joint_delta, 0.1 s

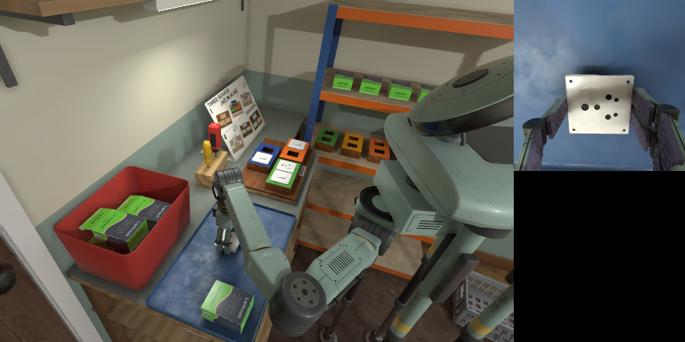R joints -51 97 79 118 78 96 129, 640 -69 39, 0 0 -100, 30 95 0, 74. Torso joints 620. Base. Camera 588 548 788, -3 -80 -60, -100 -1 6

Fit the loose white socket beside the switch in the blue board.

R511508494499490502474490 B500500500
